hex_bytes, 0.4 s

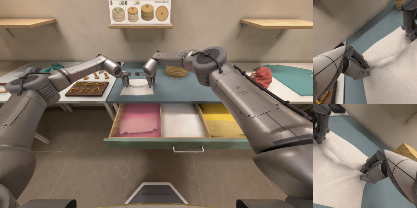R -48 488 677, 0 100 3, 0 -3 100, 4, tips 17 41 135, 25 62 135, 6 61 136, -11 62 131. L -233 488 681, 0 100 4, 0 4 -100, 4, tips 17 -41 135, 25 -61 135, 6 -61 135, -11 -62 131. Base. Head 0 46. Camera 1305, 0 72 69, 100 0 0

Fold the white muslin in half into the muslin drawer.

8068028078118007FDFFF7F179081E800800800800800800800800800800800800800800800FFF80E7EA7F0800800800800800800800800800800800800800800
